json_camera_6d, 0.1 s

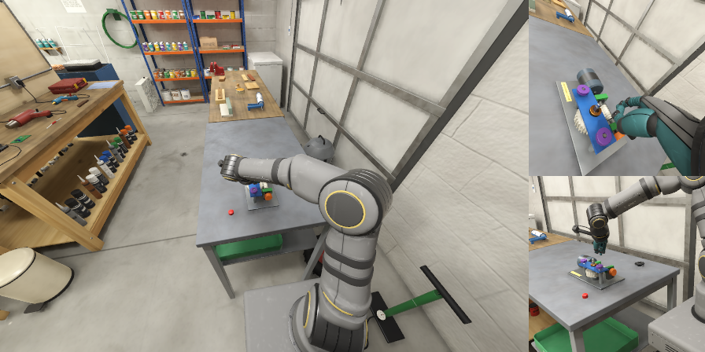R -45 35 690, -18 60 78, 75 -44 50, 0, tips 28 66 80, 24 93 102, 5 34 54. Base. Camera 627, 0 -72 -69
{"arm": {"position": [-0.045, 0.035, 0.690], "rotation": [-0.640, -0.673, 0.370, 0.748, -0.436, 0.500], "gripper": 0.000, "thumb": [0.028, 0.066, 0.080], "index": [0.024, 0.093, 0.102], "middle": [0.005, 0.034, 0.054]}, "base": [0.000, 0.000, 0.000]}

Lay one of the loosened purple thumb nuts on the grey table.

{"arm": {"position": [-0.042, 0.031, 0.692], "rotation": [-0.638, -0.696, 0.331, 0.748, -0.458, 0.480], "gripper": 0.000, "thumb": [0.028, 0.067, 0.078], "index": [0.024, 0.093, 0.102], "middle": [0.005, 0.034, 0.054]}, "base": [0.000, 0.000, 0.000]}
